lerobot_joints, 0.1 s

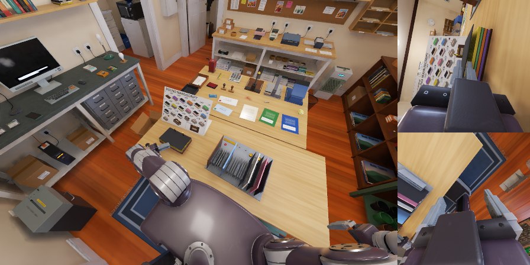R joints 50 11 17 122 0 29 -16, 255 -417 307, 1 -1 -100, -56 -83 0, 94. L joints 84 116 -4 42 -112 -95 -61, 304 510 60, 88 -47 -9, -12 -3 -99, 12. Torso joints 901. Base. Head 33 54. Camera 3 41 914, 50 32 -81, 54 -84 0
{"right_j1.pos": 49.8, "right_j2.pos": 10.9, "right_j3.pos": 17.4, "right_j4.pos": 122.4, "right_j5.pos": 0.3, "right_j6.pos": 28.6, "right_j7.pos": -16.1, "right_grip.pos": 100, "left_j1.pos": 83.6, "left_j2.pos": 115.9, "left_j3.pos": -4.2, "left_j4.pos": 42.1, "left_j5.pos": -112.0, "left_j6.pos": -94.5, "left_j7.pos": -60.8, "left_grip.pos": 13, "t1.pos": 900.8, "forward.pos": 0.0, "left.pos": 0.0, "turn_left.pos": 0.0, "pan.pos": 32.9, "tilt.pos": 53.7}

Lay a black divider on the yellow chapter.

{"right_j1.pos": 49.8, "right_j2.pos": 10.9, "right_j3.pos": 17.4, "right_j4.pos": 122.4, "right_j5.pos": 0.2, "right_j6.pos": 28.6, "right_j7.pos": -16.0, "right_grip.pos": 100, "left_j1.pos": 85.4, "left_j2.pos": 114.6, "left_j3.pos": -3.5, "left_j4.pos": 43.4, "left_j5.pos": -114.3, "left_j6.pos": -95.2, "left_j7.pos": -61.7, "left_grip.pos": 32, "t1.pos": 900.9, "forward.pos": 0.1, "left.pos": -0.1, "turn_left.pos": 0.0, "pan.pos": 32.8, "tilt.pos": 53.7}
